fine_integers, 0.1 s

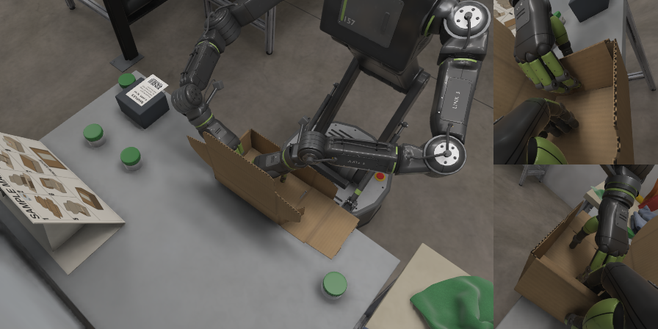R 526 -118 821, -2 7 -100, -6 100 7, 10, tips 16 43 123, 21 67 125, 4 68 125, -13 67 122, -28 66 109. L 504 0 799, 1 -3 -100, -57 82 -3, 74, tips 15 0 124, 21 -88 125, 4 -90 125, -12 -91 122, -28 -93 108. Base. Camera 959 356 1801, -38 -36 -85, -66 75 -2
52558,-11847,82100,1013,-31231,-1076,979,1554,4276,12344,2123,6743,12516,404,6766,12500,-1288,6731,12170,-2755,6621,10939,50404,31,79909,-9415,29942,-436,7406,1536,-26,12425,2081,-8831,12519,430,-9033,12466,-1242,-9142,12178,-2783,-9259,10762,0,0,0

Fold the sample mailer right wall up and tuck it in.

52704,-12452,82289,876,-31261,-774,0,2040,7907,10158,2028,4656,11780,432,5812,12159,-1253,6201,12030,-2752,6345,10849,49984,528,77856,-9442,30021,-19,7068,1457,-388,12482,2079,-9011,12519,422,-8944,12527,-1238,-9162,12177,-2803,-9216,10768,2,-12,-2
